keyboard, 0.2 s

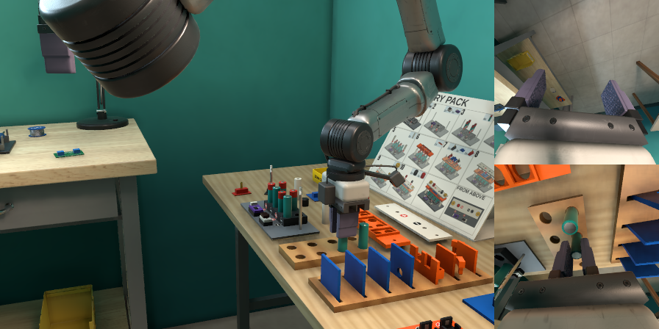R 178 377 904, 0 100 0, 30 0 -95, 17. L -229 45 714, 0 100 0, -23 0 -97, 94. Base. Camera 439, 0 26 96, 100 1 0

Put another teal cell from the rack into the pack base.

R> a1 r19 w1 x9
